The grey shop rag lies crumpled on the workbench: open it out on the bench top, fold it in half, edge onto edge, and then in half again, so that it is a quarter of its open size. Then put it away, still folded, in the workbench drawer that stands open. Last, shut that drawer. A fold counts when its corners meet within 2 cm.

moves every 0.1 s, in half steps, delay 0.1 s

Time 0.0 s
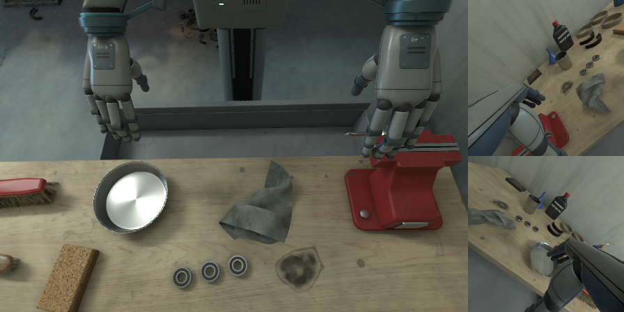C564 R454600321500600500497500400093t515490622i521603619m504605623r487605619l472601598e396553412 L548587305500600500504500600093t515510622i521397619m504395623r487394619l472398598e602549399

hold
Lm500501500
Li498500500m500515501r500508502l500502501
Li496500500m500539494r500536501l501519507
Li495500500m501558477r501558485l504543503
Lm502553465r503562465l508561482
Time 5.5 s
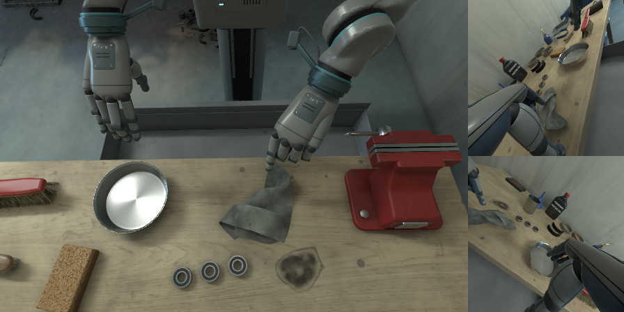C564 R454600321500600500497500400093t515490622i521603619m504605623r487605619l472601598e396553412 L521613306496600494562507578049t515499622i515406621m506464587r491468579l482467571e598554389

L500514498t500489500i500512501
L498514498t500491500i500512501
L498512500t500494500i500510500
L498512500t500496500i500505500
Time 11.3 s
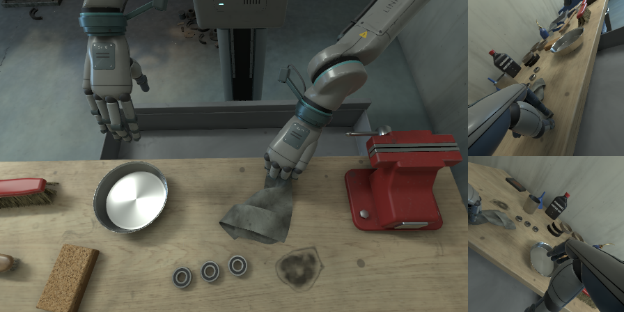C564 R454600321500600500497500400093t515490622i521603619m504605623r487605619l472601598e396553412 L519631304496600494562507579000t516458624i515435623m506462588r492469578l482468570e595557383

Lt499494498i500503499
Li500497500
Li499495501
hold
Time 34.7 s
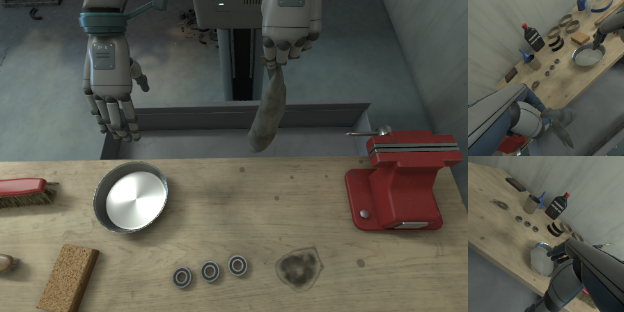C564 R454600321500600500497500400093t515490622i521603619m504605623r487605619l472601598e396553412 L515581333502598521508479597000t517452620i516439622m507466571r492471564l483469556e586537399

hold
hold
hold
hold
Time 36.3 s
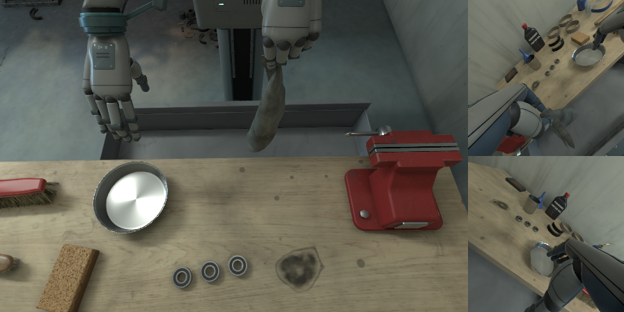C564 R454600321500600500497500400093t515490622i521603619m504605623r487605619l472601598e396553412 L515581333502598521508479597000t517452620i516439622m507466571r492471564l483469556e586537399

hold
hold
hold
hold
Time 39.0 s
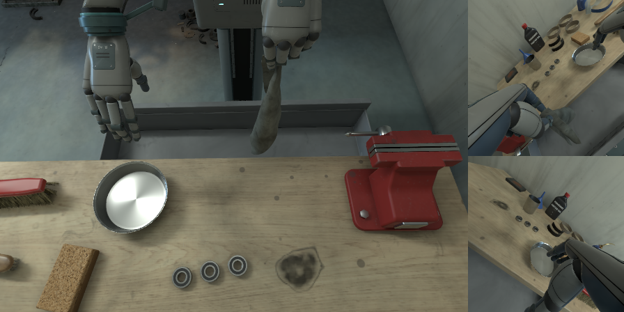C564 R454600321500600500497500400093t515490622i521603619m504605623r487605619l472601598e396553412 L515581333502598521508479597000t517452620i516439622m507466571r492471564l483469556e586537399

hold
hold
hold
hold
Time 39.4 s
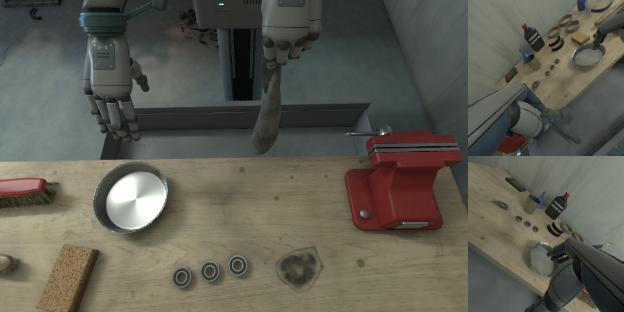C564 R454600321500600500497500400093t515490622i521603619m504605623r487605619l472601598e396553412 L515581333502598521508479597000t517452620i516439622m507466571r492471564l483469556e586537399

hold
hold
hold
hold
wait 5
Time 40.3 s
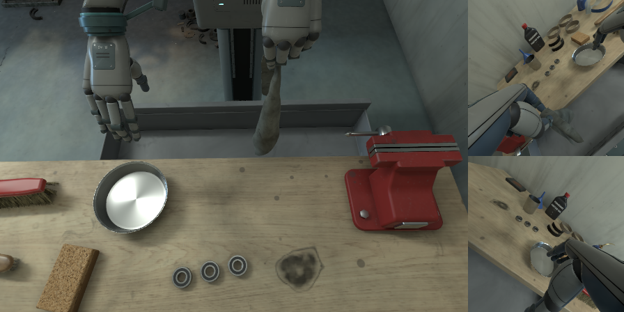C564 R454600321500600500497500400093t515490622i521603619m504605623r487605619l472601598e396553412 L515581333502598521508479597000t517452620i516439622m507466571r492471564l483469556e586537399

hold
hold
hold
hold
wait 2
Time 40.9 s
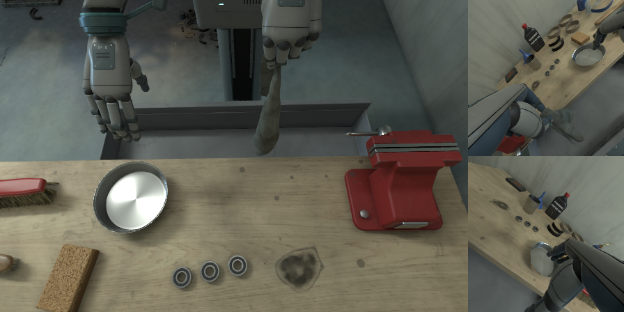C564 R454600321500600500497500400093t515490622i521603619m504605623r487605619l472601598e396553412 L515581333502598521508479597000t517452620i516439622m507466571r492471564l483469556e586537399

hold
hold
hold
hold
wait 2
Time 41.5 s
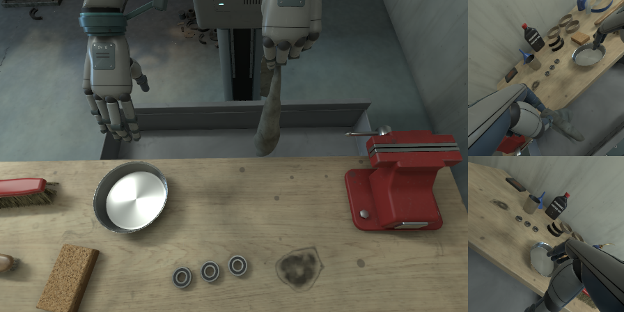C564 R454600321500600500497500400093t515490622i521603619m504605623r487605619l472601598e396553412 L515581333502598521508479597000t517452620i516439622m507466571r492471564l483469556e586537399

hold
hold
hold
hold
hold
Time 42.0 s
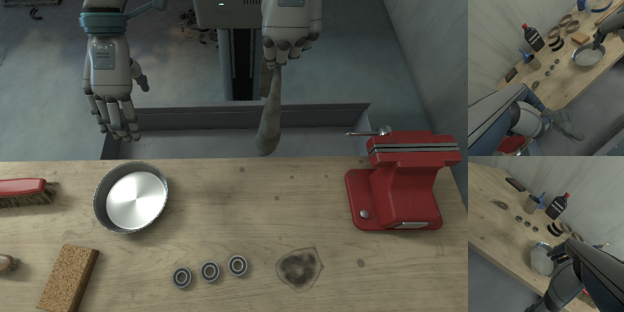C564 R454600321500600500497500400093t515490622i521603619m504605623r487605619l472601598e396553412 L515581333502598521508479597000t517452620i516439622m507466571r492471564l483469556e586537399

hold
L498520500496500501500
L498542498494498501500
L498564498490496501500
L498580498486494500500e512508496
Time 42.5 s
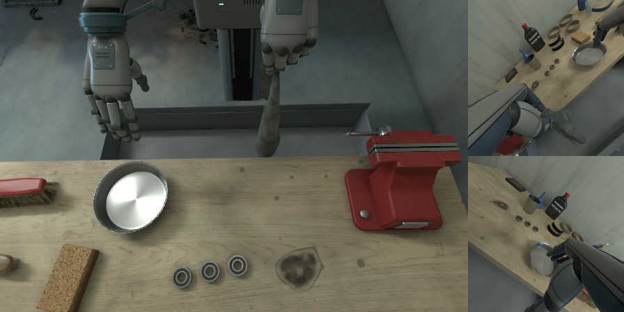C564 R454600321500600500497500400093t515490622i521603619m504605623r487605619l472601598e396553412 L514586332502598519508481598000t517452620i516439622m507466571r492471564l483469556e587538399

L496586499486496500500e509510493
L496586499486496502500e503506492
L496586499484494502500e495502491
L495584497484494500500e488500486
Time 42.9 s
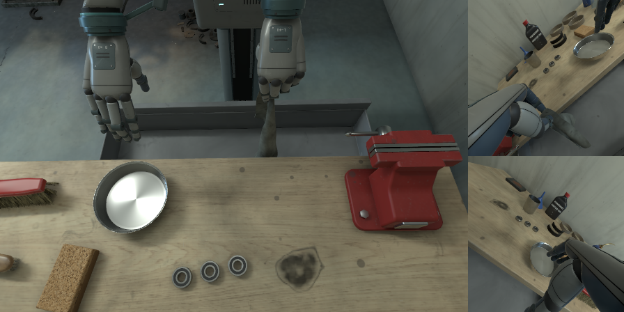C564 R454600321500600500497500400093t515490622i521603619m504605623r487605619l472601598e396553412 L514604332501600509504491599000t517452620i516439622m507466571r492471564l483469556e589539398

L497582492484496500500e479502481
L498578486484496500500e474502475
L499562476486498502500
L499546466486500502500
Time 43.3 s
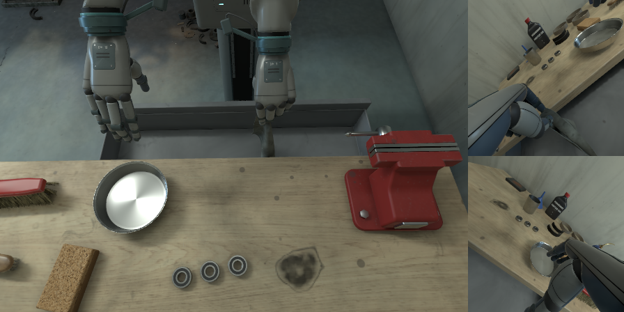C564 R454600321500600500497500400093t515490622i521603619m504605623r487605619l472601598e396553412 L513622329501600497500503600000t517452620i516439622m507466571r492471564l483469556e584540393

L500534460486500500500
L500526458488498500500
L500516458492498501500
L500508460494500501500
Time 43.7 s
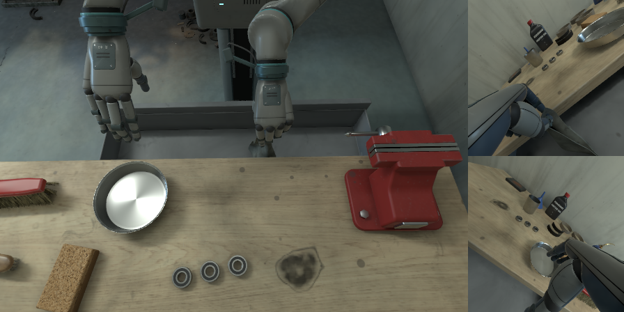C564 R454600321500600500497500400093t515490622i521603619m504605623r487605619l472601598e396553412 L513631321501599488500512599000t517452620i516439622m507466571r492471564l483469556e580542387

L501502464494500499500
L501502464e498514484
L500500460496500501500
L502502457
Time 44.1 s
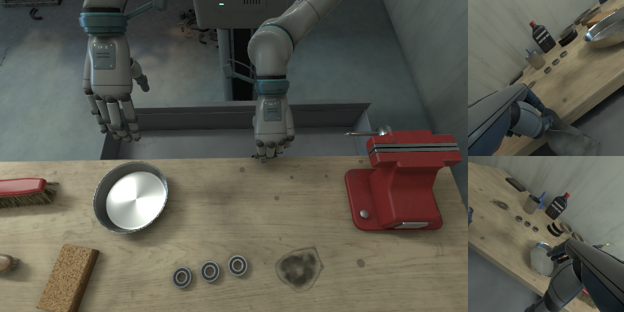C564 R454600321500600500497500400093t515490622i521603619m504605623r487605619l472601598e396553412 L513632312501599485500515599000t517452620i516439622m507466571r492471564l483469556e578544383

L502504455
L500506454
L500504456
L502504457
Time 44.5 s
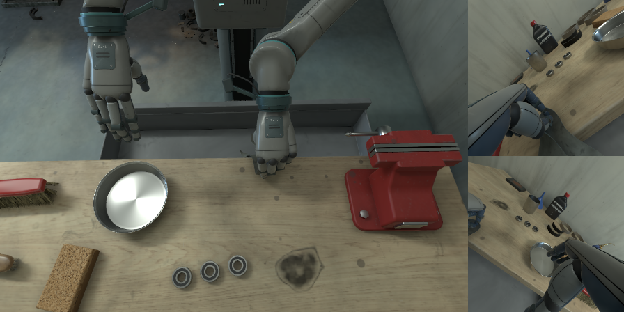C564 R454600321500600500497500400093t515490622i521603619m504605623r487605619l472601598e396553412 L513632303501599484500516599000t517452620i516438622m507466571r492471564l483469556e576547380

L501504465
L501504476
L500504486
hold
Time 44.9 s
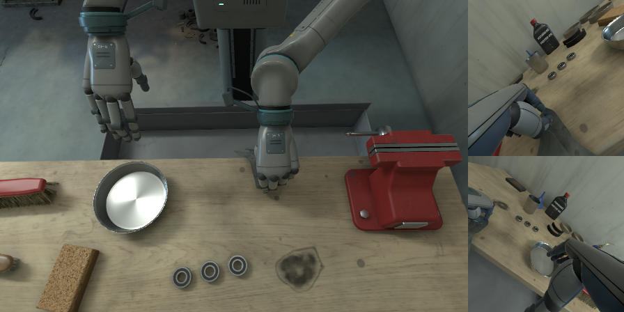C564 R454600321500600500497500400093t515490622i521603619m504605623r487605619l472601598e396553412 L513632295500599484500516599000t517452620i516438622m507466571r492471564l483469556e574550377

hold
hold
hold
hold
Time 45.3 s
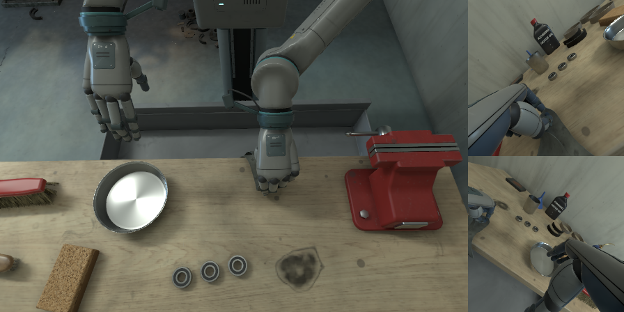C564 R454600322500600500497500400093t515490622i521603619m504605623r487605619l472601598e396553412 L513632295500599483500517599000t517452620i516438622m507466571r492471564l483469556e574550377

hold
hold
hold
hold
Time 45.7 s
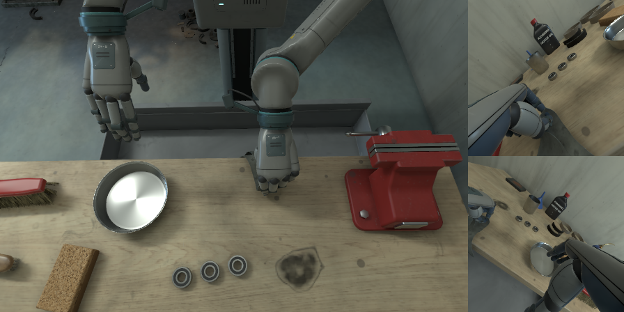C564 R454600322500600500497500400093t515490622i521603619m504605623r487605619l472601598e396553412 L513632295500599483500517599000t517452620i516438622m507466571r492471564l483469556e574550377

hold
hold
hold
hold
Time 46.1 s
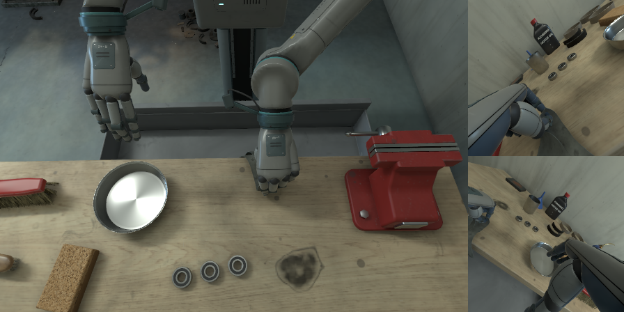C564 R454600322500600500497500400093t515490622i521603619m504605623r487605619l472601598e396553412 L513632295500599483500517599000t517452620i516438622m507466571r492471564l483469556e574550377

hold
hold
hold
hold
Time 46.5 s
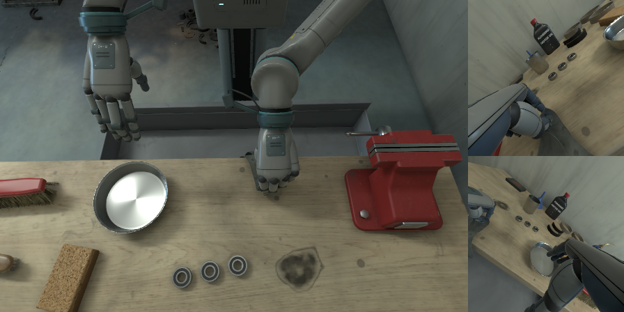C564 R454600322500600500497500400093t515490622i521603619m504605623r487605619l472601598e396553412 L513632295500599483500517599000t517452620i516438622m507466571r492471564l483469556e574550377

hold
hold
hold
hold
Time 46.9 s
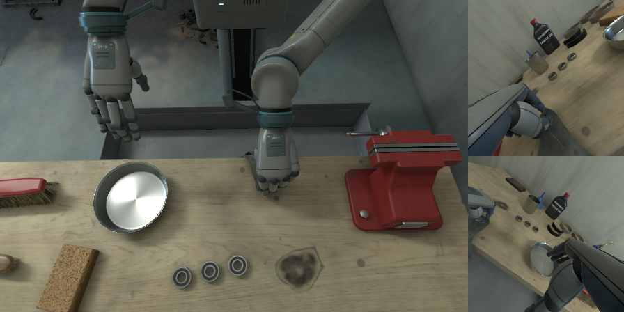C564 R454600322500600500497500400093t515490622i521603619m504605623r487605619l472601598e396553412 L513632295500599483500517599000t517452620i516438622m507466571r492471564l483469556e574550377

hold
hold
hold
hold
hold
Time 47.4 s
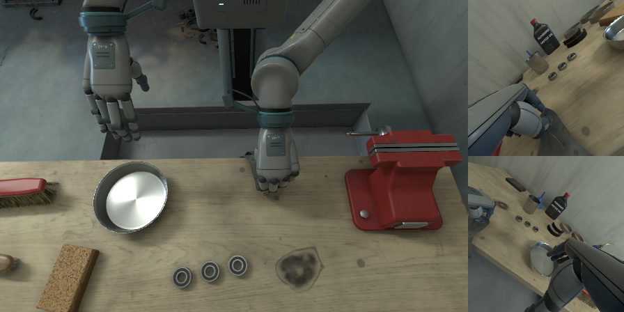C564 R454600322500600500497500400093t515490622i521603619m504605623r487605619l472601598e396553412 L513632295500599483500517599000t517452620i516438622m507466571r492471564l483469556e574550377

hold
hold
R512506498503494504500t500506500i500495502m500494500r500494500l500496502 L505504491500508500500
R524510497503488508500t500512500i500489503m500488500r500488500l500492504 L507502479500516500500e525520492
R535516493504482512500i500489503m500488500 L512502468500524500500
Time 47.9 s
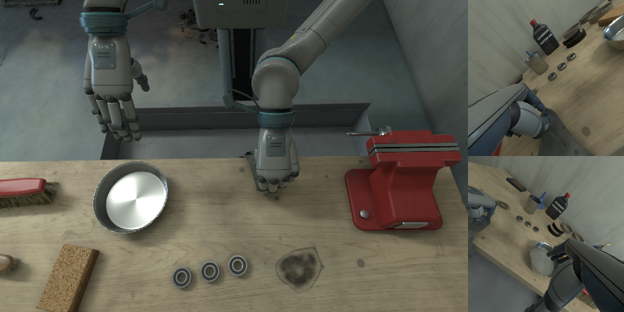C564 R455600322499600501499501400093t515491622i521603619m504604623r487604620l472601599e397552411 L513632294500599483502517599000t517452620i516438622m507466571r492471564l483469556e575550377

R543520492506478513500t500511500i500489502m500488500r500490500l500495503 L515502460500532500500
R545520492506476513500t500512500i500491501m500488500r500489500l501494502 L513500460500532500500
R546520494504478514500t500511500i500491501m500488500r500489500l501493503 L513500460500530502500
R546520494504482512500t500509500i500492501m500494500r500490500l501492503 L515502464500528502500
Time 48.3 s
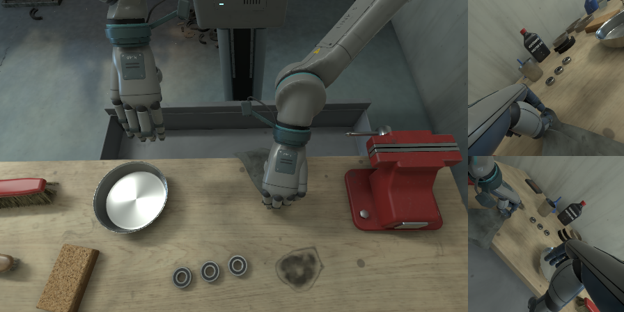C564 R463604320489599504514505401068t515505622i521589623m504589623r488590620l472593603e403549405 L515632286497599484523516596000t517452620i516438622m507466571r492471564l483469556e581556375

R545520492503484510500t500506500i500493500m500495500r500496500l500494502 L515502466498526500500
R545520492501486510500t500504500i500496500m500497500r500497500l500497501 L516500468498524500500
R545520492501488508500t500498500i500499500l500496501 L514500468500522500500
R546520494501488508500t500499500i500499500 L514502470500522500500
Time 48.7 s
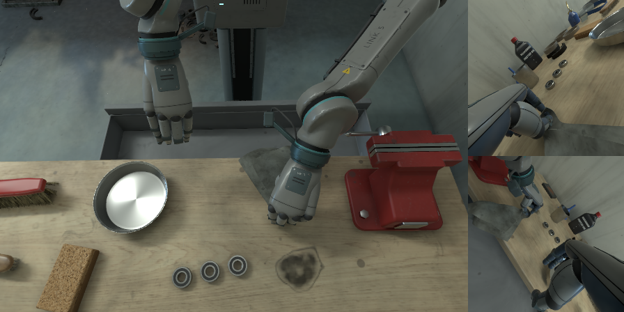C564 R473609319480598504526509404050t515515622i521580623m504581623r488581620l472584606e411546398 L518631279493599485541516590000t517452620i516438622m507466571r492471564l483469556e585564372

R546520494501488508500t500501500 L514502470500522500500
R544520494501488508500t500505499i500497500m500498500r500499500 L516502469498522500500
R542520494501488508500t500502500i500500499m500499500 L514502470498522500500
R533516493499490506500t500507499i500497500m500498500 L511502476500516500500
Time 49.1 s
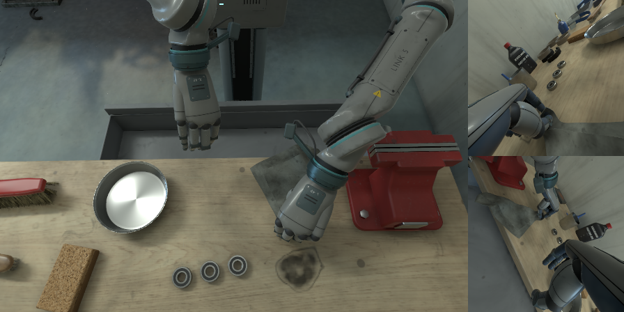C564 R483613318473596503534512407048t515516622i521579623m504579623r488580620l473582606e419545391 L521631272491599487556516581000t517452620i516438622m507466571r492471564l483469556e587574369

R525512494499494504500t500499500i500501500m500501500 L508504483500512500500
R512506498500498502500
R504502499 L502502498
hold
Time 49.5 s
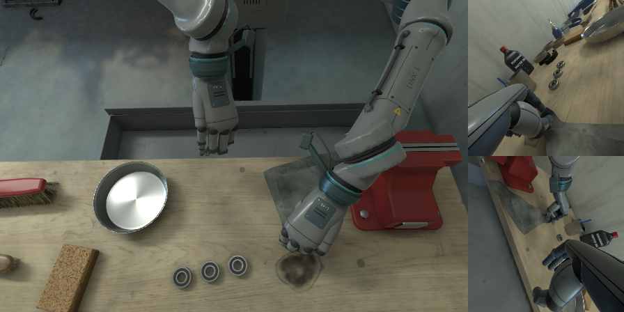C564 R488616317469595501538514409046t515518622i521578623m504579623r488580620l473582606e424545388 L523631268489599488563516576000t517452620i516438622m507466571r492471564l483469556e586580367

hold
hold
R515506494500496500500 L500502500503502504500
R532512485500492500500 L502502500505504507500
R547518477502488498500 L506502497510504511500
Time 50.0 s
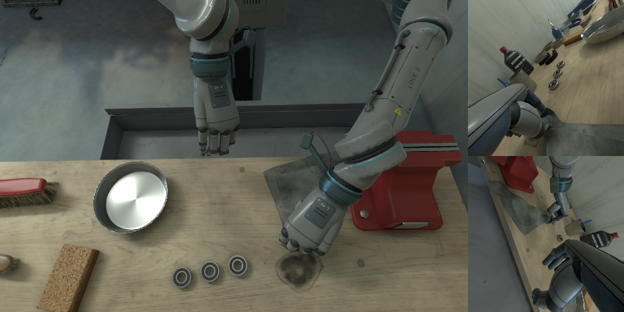C564 R490616316469595501539513409048t515516622i521579623m504579623r488580620l472582606e425545387 L522631269488599488563517576000t516452620i516438622m507466571r492471564l483469556e586580367

R559522474502484498500 L506500497512504512500
R563524473500484498500 L504500497512504512500
R561526475500486498500 L502498500512504512500
R550530481500488498500 L502500500510504511500
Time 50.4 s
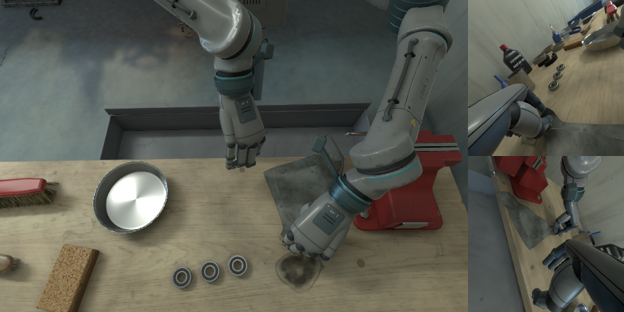C564 R501620311470595499548514414048t515516622i521579623m504579623r488580620l472582606e433549380 L523631268480598496564516575000t516452620i516438622m507466571r492471564l483469556e585584366

R535534487500492500500 L502500498505502505500
R521536493 L500500500502500502500
R510532497
R502524500
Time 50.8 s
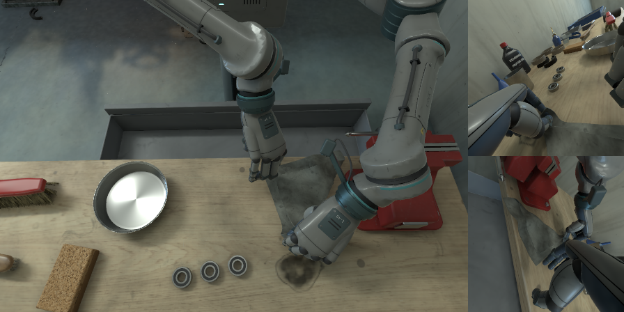C564 R510628308470596498554515417048t515516622i521579623m504579623r488580620l472582606e440554375 L523631268475597501565516575000t516452620i516438622m507466571r492471564l483469556e584586365

R500512500
R500506500
hold
hold
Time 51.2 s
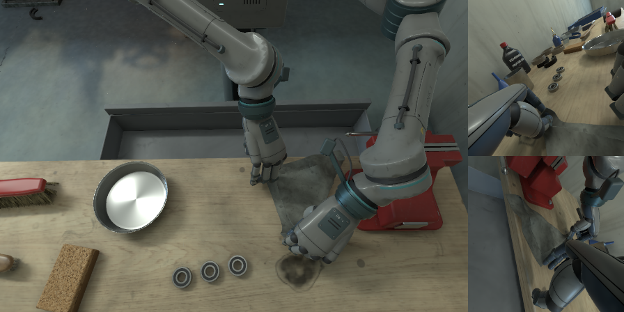C564 R510631307471596497554514417048t515516622i521579623m504579623r488580620l472582606e441555374 L523631269475597501564516575000t516452620i516438622m507466571r492471564l483469556e584586365

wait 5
R500502500
R500506500
R500508500
R500508500500500500500
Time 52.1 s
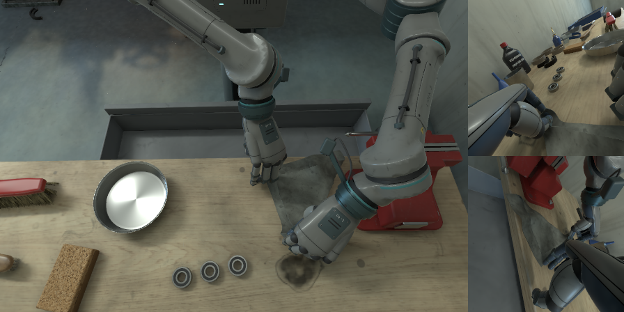C564 R511631307471596497554514417048t515516622i521578623m504579623r488580620l472582606e441556374 L523631269475597501564516575000t516452620i516439622m507466571r492471564l483469556e584586365

hold
hold
hold
Ri501502500
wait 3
Ri501503500
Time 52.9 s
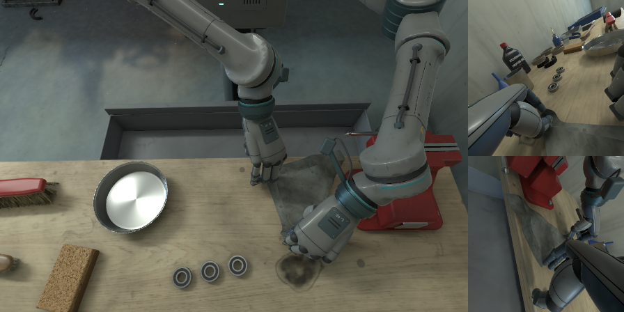C564 R511631307471596496554513417048t515516622i521578623m504579623r488580620l472582606e441556374 L523631269475597501564516575000t516452620i516439622m507466571r492471564l483469556e584586365

hold
hold
hold
hold
hold
Ri501503500
hold
Ri501504500
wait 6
Ri501504500
hold
hold
hold
hold
Ri501505500
hold
hold
hold
hold
R492508503 L503494506
R485508506 L508488517500498498500
R475508510 L512480527499494496500
R469508510 L513476533499494496500e540478525
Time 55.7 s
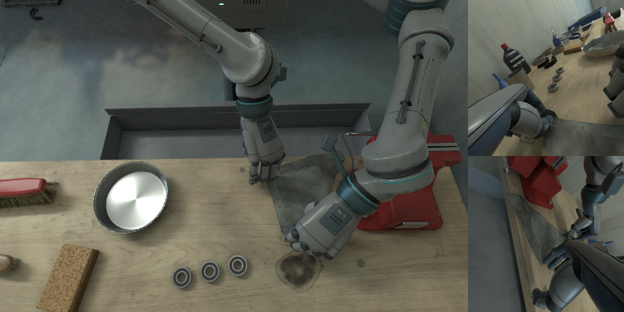C564 R509631308472596496554513417050t515516622i522583623m504579623r488580620l472582606e439555374 L524629271475597501564516575000t517452620i516439622m507466571r492471564l483469556e587585366

R463508513i499497501 L511474537499494496500
R463508513i499494501 L510478541501494496500
R463508513i499492501 L507480550502492498500
R461508513i500491500 L502486554500492498500
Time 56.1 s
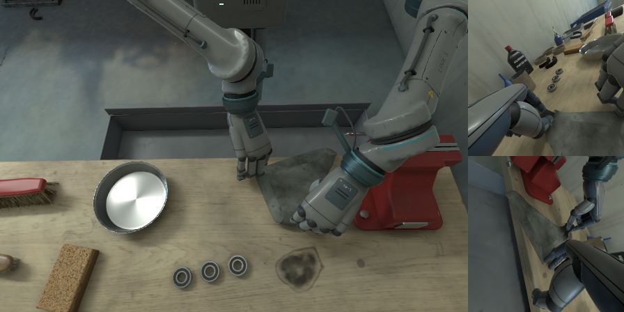C564 R503631310472596496554512417052t515516622i521586623m504579623r488580620l472582606e433554377 L527624279478598499561514578000t517452620i516439622m507466571r492471564l483469556e595579372

R461508513i500492500 L498490557500492498500
R463508513i500492499 L496492555502492500500e533484536
R465508511 L496494555502492500500
R467508511i500495499 L496498557502494500500
